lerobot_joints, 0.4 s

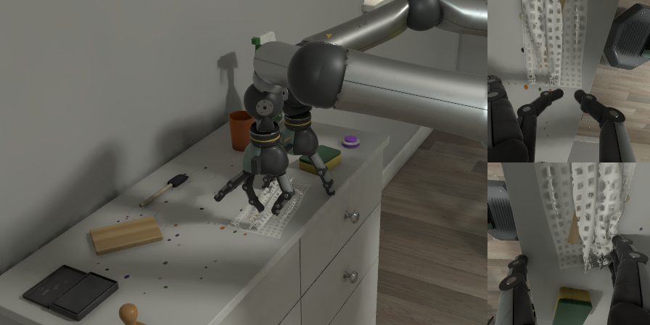R joints 99 -5 -117 58 -71 22 148, 615 20 16, 0 0 -100, 99 12 0, 126, tips 0 -76 145, 23 74 147, 0 75 147, -23 74 146. L joints 108 31 -116 88 -74 15 152, 589 207 63, 1 0 -100, -100 -10 -1, 16, tips 0 18 145, 23 -101 131, 0 -16 147, -23 -103 129. Torso joints 720. Camera -35 1238 776, 49 -75 -45, -85 -52 -5
{"right_j1.pos": 99.3, "right_j2.pos": -4.6, "right_j3.pos": -116.8, "right_j4.pos": 58.3, "right_j5.pos": -70.8, "right_j6.pos": 21.9, "right_j7.pos": 147.8, "right_grip.pos": 100, "right_thumb_x.pos": 0.0, "right_thumb_y.pos": -76.3, "right_thumb_z.pos": 144.7, "right_index_x.pos": 23.0, "right_index_y.pos": 74.1, "right_index_z.pos": 146.9, "right_middle_x.pos": 0.0, "right_middle_y.pos": 74.6, "right_middle_z.pos": 146.6, "right_ring_x.pos": -23.0, "right_ring_y.pos": 74.0, "right_ring_z.pos": 146.4, "left_j1.pos": 108.0, "left_j2.pos": 30.8, "left_j3.pos": -116.0, "left_j4.pos": 88.2, "left_j5.pos": -73.7, "left_j6.pos": 15.5, "left_j7.pos": 151.7, "left_grip.pos": 13, "left_thumb_x.pos": 0.0, "left_thumb_y.pos": 18.0, "left_thumb_z.pos": 145.0, "left_index_x.pos": 23.0, "left_index_y.pos": -101.0, "left_index_z.pos": 130.6, "left_middle_x.pos": 0.0, "left_middle_y.pos": -16.2, "left_middle_z.pos": 146.6, "left_ring_x.pos": -23.0, "left_ring_y.pos": -102.7, "left_ring_z.pos": 128.9, "t1.pos": 720.4}

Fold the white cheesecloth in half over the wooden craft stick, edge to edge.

{"right_j1.pos": 99.5, "right_j2.pos": -5.0, "right_j3.pos": -116.9, "right_j4.pos": 57.5, "right_j5.pos": -71.2, "right_j6.pos": 22.7, "right_j7.pos": 147.3, "right_grip.pos": 100, "right_thumb_x.pos": 0.0, "right_thumb_y.pos": -77.0, "right_thumb_z.pos": 144.7, "right_index_x.pos": 23.0, "right_index_y.pos": 73.8, "right_index_z.pos": 147.0, "right_middle_x.pos": 0.0, "right_middle_y.pos": 73.8, "right_middle_z.pos": 147.0, "right_ring_x.pos": -23.0, "right_ring_y.pos": 73.3, "right_ring_z.pos": 147.2, "left_j1.pos": 108.0, "left_j2.pos": 30.8, "left_j3.pos": -116.0, "left_j4.pos": 88.2, "left_j5.pos": -73.7, "left_j6.pos": 15.5, "left_j7.pos": 151.6, "left_grip.pos": 13, "left_thumb_x.pos": 0.0, "left_thumb_y.pos": 18.1, "left_thumb_z.pos": 144.9, "left_index_x.pos": 23.0, "left_index_y.pos": -103.3, "left_index_z.pos": 128.5, "left_middle_x.pos": 0.0, "left_middle_y.pos": -16.5, "left_middle_z.pos": 146.8, "left_ring_x.pos": -23.0, "left_ring_y.pos": -102.7, "left_ring_z.pos": 128.8, "t1.pos": 720.3}
